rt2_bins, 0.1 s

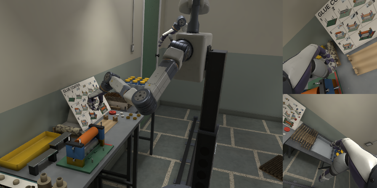R 340 -422 515, 0 0 -100, 100 0 0, 96, tips 15 -12 123, 21 106 124, 4 106 125, -13 107 122, -28 104 102. L 517 325 190, 2 1 -100, -98 -18 -2, 12, tips 15 -33 124, 23 -59 125, 7 -61 125, -10 -42 58, -22 -41 52. Base. Camera -241 1412 701, 37 -88 -30, -91 -40 4

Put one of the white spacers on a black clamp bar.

0 128 128 128 128 128 128 0 128 128 128 128 128 128 128 128 128 128 128 128 128 128 128 124 146 129 128 128 128 255 128 128 128 128 128 128 128 128 128 128 128 128 128 128 128 128 128 128
